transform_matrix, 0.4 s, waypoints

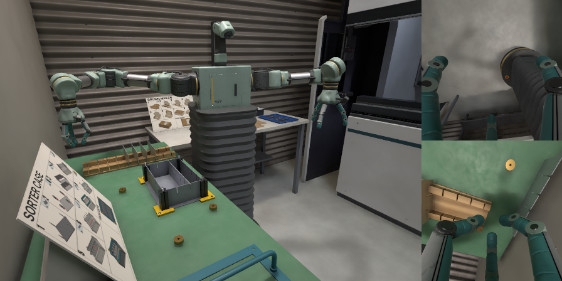R 157 -695 172, 0 0 -100, 3 -100 0, 28, tips 0 -22 146, 19 11 146, -19 11 146. L 350 397 203, 0 0 -100, 50 -86 0, 142, tips 0 82 147, 71 -41 147, -71 -41 147. Base. Camera 1202 -392 472, -91 25 -32, 27 96 -3
right matrix: 1.000 0.027 0.003 0.157 0.027 -1.000 0.003 -0.695 0.003 -0.003 -1.000 0.172; gripper: 0.028; thumb: 0.000 -0.022 0.146; index: 0.019 0.011 0.146; middle: -0.019 0.011 0.146
left matrix: 0.864 0.504 0.000 0.350 0.504 -0.864 0.001 0.397 0.001 -0.001 -1.000 0.203; gripper: 0.142; thumb: 0.000 0.082 0.147; index: 0.071 -0.041 0.147; middle: -0.071 -0.041 0.147
base: 0.000 0.000 0.000

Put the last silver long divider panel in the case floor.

right matrix: 1.000 0.027 0.004 0.157 0.027 -1.000 0.001 -0.694 0.004 -0.001 -1.000 0.173; thumb: 0.000 -0.023 0.147; index: 0.019 0.011 0.147
left matrix: 0.863 0.505 -0.001 0.350 0.505 -0.863 0.000 0.399 -0.001 0.000 -1.000 0.202
base: -0.004 -0.010 0.036
